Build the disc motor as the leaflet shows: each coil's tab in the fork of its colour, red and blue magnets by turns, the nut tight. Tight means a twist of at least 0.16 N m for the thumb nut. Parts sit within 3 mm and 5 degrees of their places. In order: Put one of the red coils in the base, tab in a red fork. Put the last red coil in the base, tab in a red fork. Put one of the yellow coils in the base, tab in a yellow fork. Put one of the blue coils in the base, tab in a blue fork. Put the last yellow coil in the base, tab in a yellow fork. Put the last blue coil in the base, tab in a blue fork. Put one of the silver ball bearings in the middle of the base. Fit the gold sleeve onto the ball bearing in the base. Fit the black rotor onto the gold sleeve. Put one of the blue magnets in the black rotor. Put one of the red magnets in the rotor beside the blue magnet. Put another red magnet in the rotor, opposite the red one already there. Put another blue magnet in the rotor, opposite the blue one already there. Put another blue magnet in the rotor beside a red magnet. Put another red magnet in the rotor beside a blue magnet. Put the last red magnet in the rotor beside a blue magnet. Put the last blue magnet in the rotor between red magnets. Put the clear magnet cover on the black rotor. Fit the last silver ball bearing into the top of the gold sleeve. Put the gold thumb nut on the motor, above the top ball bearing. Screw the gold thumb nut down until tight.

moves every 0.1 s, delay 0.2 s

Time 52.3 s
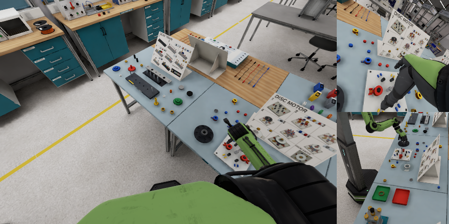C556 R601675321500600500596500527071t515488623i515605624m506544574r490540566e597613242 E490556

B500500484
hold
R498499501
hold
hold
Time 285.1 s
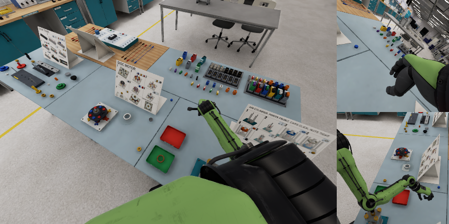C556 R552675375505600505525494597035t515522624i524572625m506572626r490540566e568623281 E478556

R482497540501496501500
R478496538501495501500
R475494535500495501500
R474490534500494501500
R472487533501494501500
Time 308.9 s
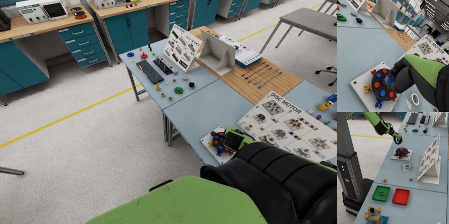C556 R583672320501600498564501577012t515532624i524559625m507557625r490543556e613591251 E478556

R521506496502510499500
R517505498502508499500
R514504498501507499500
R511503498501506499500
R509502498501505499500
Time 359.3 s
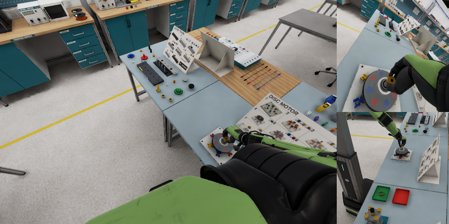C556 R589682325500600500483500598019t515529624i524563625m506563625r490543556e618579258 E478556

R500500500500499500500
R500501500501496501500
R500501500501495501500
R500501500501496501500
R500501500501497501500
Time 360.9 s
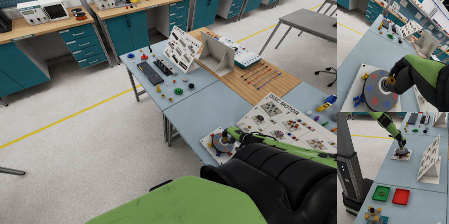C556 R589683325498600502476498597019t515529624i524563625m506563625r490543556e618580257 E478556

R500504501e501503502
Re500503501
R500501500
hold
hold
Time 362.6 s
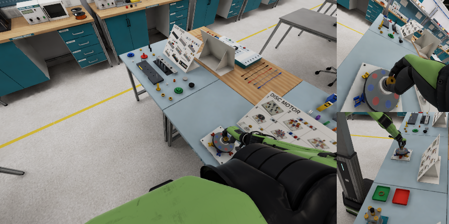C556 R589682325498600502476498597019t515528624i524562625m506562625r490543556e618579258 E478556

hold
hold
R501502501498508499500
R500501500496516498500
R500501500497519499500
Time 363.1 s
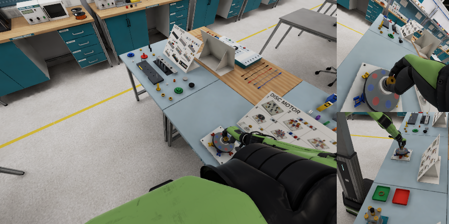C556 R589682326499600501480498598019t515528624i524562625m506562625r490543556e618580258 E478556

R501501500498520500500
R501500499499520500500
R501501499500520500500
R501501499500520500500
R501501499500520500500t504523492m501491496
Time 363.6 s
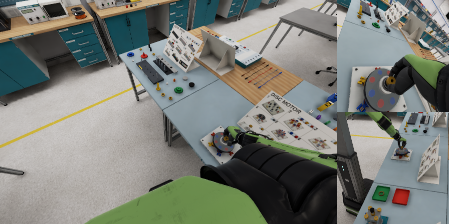C556 R589681325499600498516502599019t514528624i524562625m506562625r490543556e617583255 E478556

R501501499500519499500
R500501499500519499500
R500501499500520500500
R499501500500520500500
R499502500500519500500
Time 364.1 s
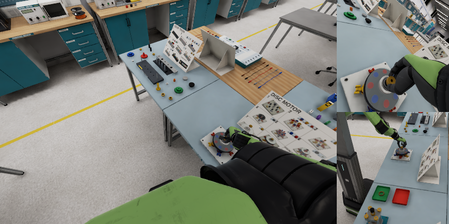C556 R589681325499600499551501586019t515529624i524563625m507563625r490543556e612592252 E478556

R499502500500519500500
R500502500500519500500
R500502501500520500500t503521493
R500503501500520500500
R500503501500519500500
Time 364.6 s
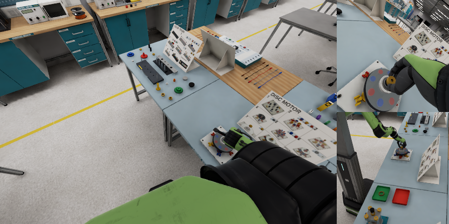C556 R589681326500600500578500563019t515529624i524563625m507563625r490543556e605602251 E478556

R500502501500519500500
R500502500500520500500
R500503501500520500500
R500502501500519500500t505521493m499489496
R500502501500519499500
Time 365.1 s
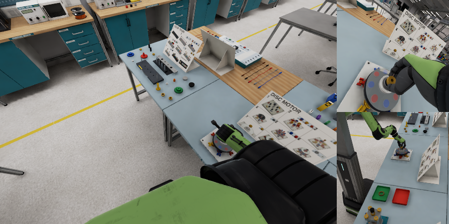C556 R589681326500600501594499534019t514529624i524563625m507564625r490543556e599609253 E478556

R500502501500519499500
R499502501501520499500
R499502501501518499500
R500502501500511499500
hold
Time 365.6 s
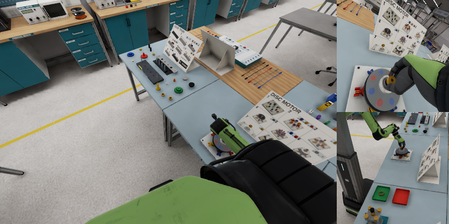C556 R589681326504600501600496496019t515530624i524564625m507564625r490543556e589616259 E478556

hold
Rt503515496i498491498m499492497
Rt501505499i499497499m500497499
Rt500499500i500501500m500501500
Rt500498500i500502500m501502500
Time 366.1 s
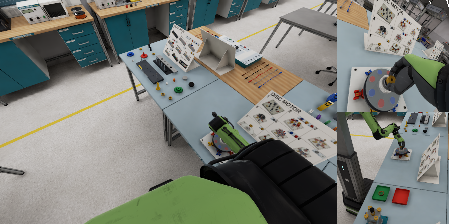C556 R589681326504600501600496492020t516529624i524564625m506564625r490543556e589617260 E478556

Rt500497500i500503500m500503500
Rt500496500i500504500m500504500
Rt500491500i500508500m500509500r500499504
Rt500493500r500498506
Rm500505500r500498508
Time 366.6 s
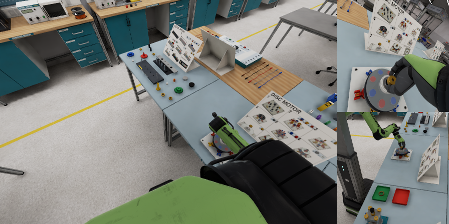C556 R589682326504600501600496492031t516524624i524570625m506570625r490542557e589617260 E478556

Rm500501500
R500500500500499500500r500500504
R500500500500492501500r500500502
R500500500499485502500
R500499500499482502500
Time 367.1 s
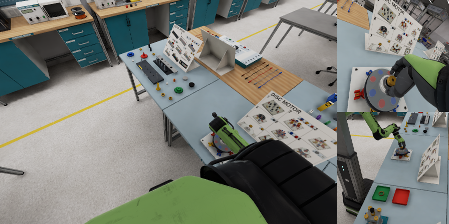C556 R589682326503600501600497497040t515519624i524574625m507575625r490540566e590616259 E478556

R500500500499482502500
R500500500499481502500
R500501500499481501500
R500500500500482501500
R500500499500482501500
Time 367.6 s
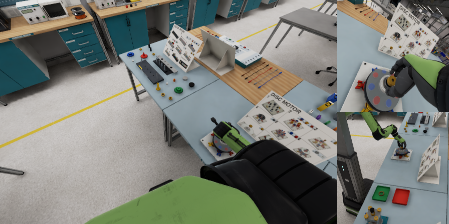C556 R589682326501600500595499532040t515519624i524574625m507575625r490540566e597611254 E478556

R500500499500481501500
R500500500500481501500
R500500500500482501500
R500500499500482500500
R501499499500481500500
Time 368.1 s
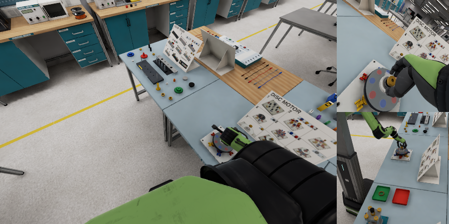C556 R589682326500600499578501562040t515519624i524574625m507575625r490540566e604603251 E478556

R501499500500481500500
R500500500500482500500
R499500500499482501500
R499499500500481501500
R500499500500481500500
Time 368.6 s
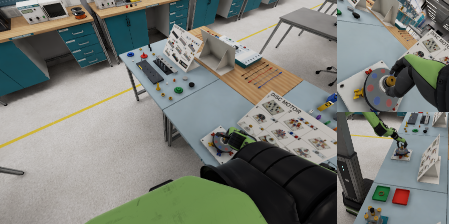C556 R589682325500600499552501585040t515519624i524574625m507575625r490540566e611593251 E478556

R500500499499482500500
R500500499500482500500
R501499500500481500500
R500499500500481500500
R500499500500482500500
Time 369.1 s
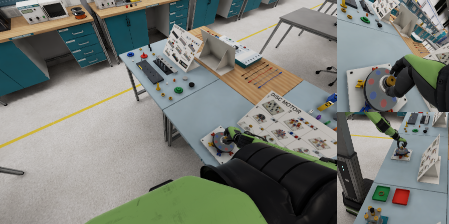C556 R589682325500600498519502598040t515519624i524574625m507575625r490540566e616584255 E478556

R500499500500486500500
R500500500501487500500
R500501499502484501500
R500501499502482501500
R500500499503483500500
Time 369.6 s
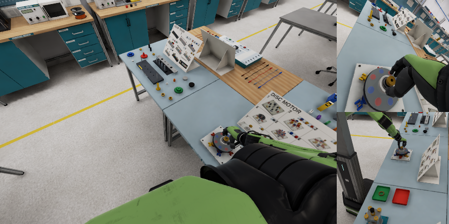C556 R589682325501600499488501599040t516519624i524574625m507575625r490540566e618580257 E478556

R500500500502489500500
hold
hold
hold
R499500501
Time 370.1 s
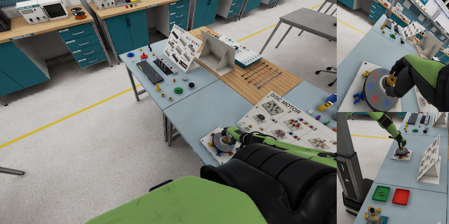C556 R589682325500600502472498596040t515519624i524574625m507575625r490540566e618579257 E478556

R499500501500499500500t500503501i500496500m500496500
R500500501t500504501i500495500m500495500
Ri500495500m500495500
Rt499505500i500495500m500495500
Rt499505500i500495500m500495500
Rt500506500i500495500m500495500
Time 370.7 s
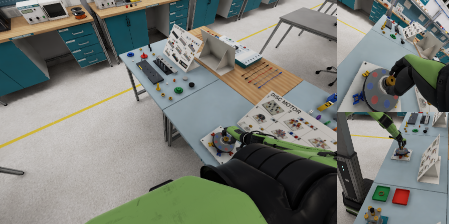C556 R589682325500600502471498596033t516522625i524570625m507570625r490540566e618579258 E478556

Rt500506500i500495500m500495500
Rt500501500m500495500
R499499500500501500500i499500500m500495500
R499499500499508500500t501510497i499495498m500497498r500500499
R500500500498516500500t502519495i498492498m499494497r500500497
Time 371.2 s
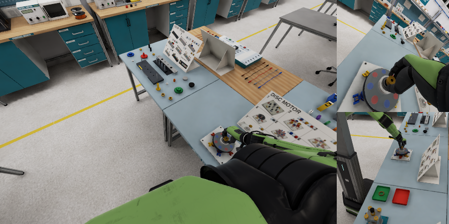C556 R589682325500600502471498596023t515526625i524564626m507563626r490540566e618578258 E478556

R500499500498519500500t502519495i499492498
R500498500498519499500r500500497
R500499501499520499500i499492497r500500497
R500499501500520500500t503516495
R500499500500519500500t503518494i498491497m500494497r500500497
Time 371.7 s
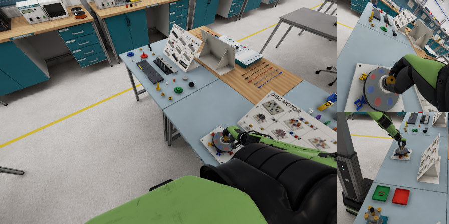C556 R589682325501600498501502600020t514528625i524564626m506563625r490540562e617582256 E478556

R499499500500519500500t504520494m500493497r500501497
R499499500500520500500t503517495i498492498m500495498
R499499501501519500500r500501498
R499499501501519499500t504519494i499491497m500494497r500501498
R499499501500519499500t504521493i499490497m500493497
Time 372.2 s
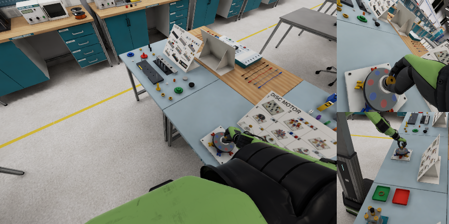C556 R589682325500600498537502593020t514528624i524564625m506562625r490541558e613590252 E478556

R499499502500520500500t505523493i498489497m500492497r500501499
R499499502501520500500r500501499
R499499502500519500500
R499499502500519500500
R499499501500519500500
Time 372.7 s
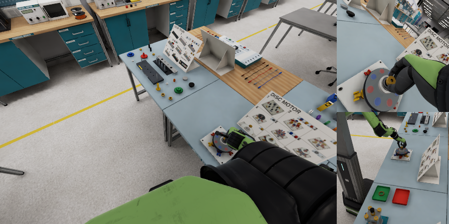C556 R589682326500600499568501573019t513528625i523563626m506562625r490543556e607600251 E478556

R499500501500519500500
R499500501500520499500
R499499501500520499500
R499499502501519499500
R499499502501519499500
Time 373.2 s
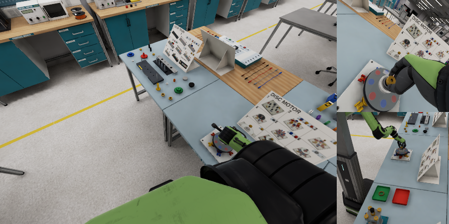C556 R589682326501600499590500544019t513529624i523564626m506562625r490543556e599608253 E478556

R500499502501520499500
R500500502501520499500
R500500503500519498500
R500500503500518498500t505517495i499491497m500494497
R500499503501511499500t502506499i500497499m500498499
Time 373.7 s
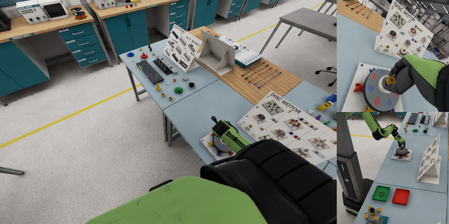C556 R589682326503600500600497508019t513529624i523564626m506562625r490543556e591615258 E478556

Rt500499500i500501500m500501500
Rt501497500i499502500m500502500
R501500502500500500500t501497500i499503500m500503500
Rt501496500i500504500m500503500
Rt502491500i500509500m500510500r500498504
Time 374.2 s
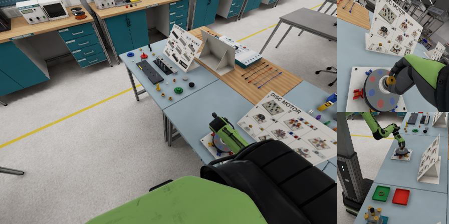C556 R589682326504600500600496495024t512526625i523566626m506565625r490543556e589617260 E478556

Rt502493500m501508500r500499505
Rt502496500r500499505
Rt501500500r500499506
R500500500500499500500r500499505
R500500500500492501500r500499504
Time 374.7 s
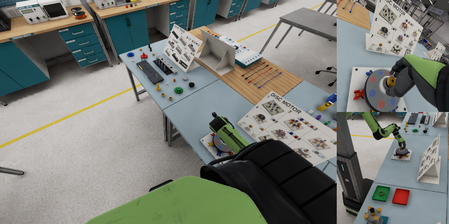C556 R589682326504600500600496495041t515518625i523575626m506574625r490542561e589616260 E478556

R500499499499484502500
R500499499499481502500
R500500499500481502500
R500500500500480502500
R499500500499480501500
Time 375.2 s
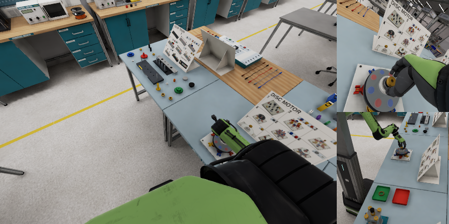C556 R589682326502600500599498514040t515519625i523575626m507574625r490540566e593614257 E478556

R499500500499481501500
R500500500500481501500i501499500
R500500500500480501500
R500500500500480501500
R500500500500481501500
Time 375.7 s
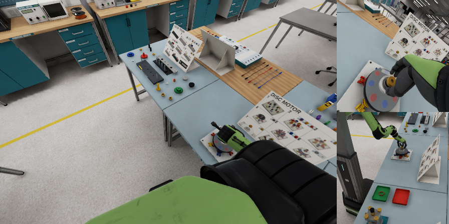C556 R589682326501600499585500552040t515519625i524575626m507574625r490540566e603605251 E478556

R500500500500481500500
R500500500499481500500
R499500500500481500500
R500500500500481501500
R500500500500481501500
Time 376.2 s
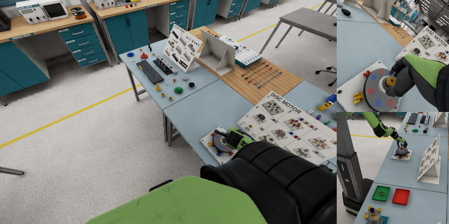C556 R589682326500600499561501579040t515519625i524574626m507574625r490540566e609595251 E478556

R500500500500480500500
R500500500499480500500
R500500499500481500500
R500500499500481500500
R500499499500481500500
